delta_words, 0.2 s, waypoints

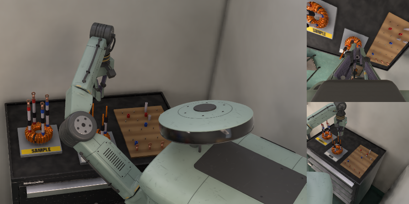R -94 1042 1557, 0 100 1, 80 0 59, 7. Base. Camera 1244, 6 56 83, 99 -10 0

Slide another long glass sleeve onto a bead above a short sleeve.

R left 12 up 2 near 15 cw 1 close 6 B500500500
